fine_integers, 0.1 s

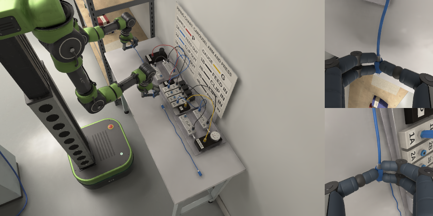R 454 -118 852, 41 -10 -90, 88 -22 43, 3, tips 0 -9 127, 12 12 131, -12 11 131. L 486 322 860, 33 6 -94, -93 -16 -33, 4, tips 0 9 126, 12 -12 131, -12 -11 131. Base. Camera 113 -953 2105, 23 49 -84, 90 -43 0
45354,-11769,85236,21845,17041,3857,343,0,-913,12659,1152,1151,13116,-1152,1129,13113,48639,32208,85998,-21901,18456,-3130,352,0,915,12644,1152,-1163,13088,-1152,-1132,13098,0,0,0

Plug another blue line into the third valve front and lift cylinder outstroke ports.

45552,-12082,87118,22162,14419,7331,0,0,387,11859,1151,-161,12298,-1152,-186,12293,48776,30608,88388,-23001,16836,-5804,0,0,-305,11839,1151,145,12275,-1151,268,12298,-2,14,2
